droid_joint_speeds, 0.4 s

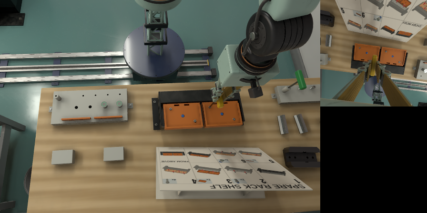R joints -13 41 112 0 27 -167, 723 154 204, 0 0 -100, -1 -100 0, 17. Torso joints 310. Base. Camera 977 -108 871, -32 8 -94, 7 100 6

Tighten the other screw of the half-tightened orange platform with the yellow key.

[0.00, 0.02, 0.00, 0.01, -0.02, 0.56, 1.00, 0.000, 0.000, 0.000, 0.000]
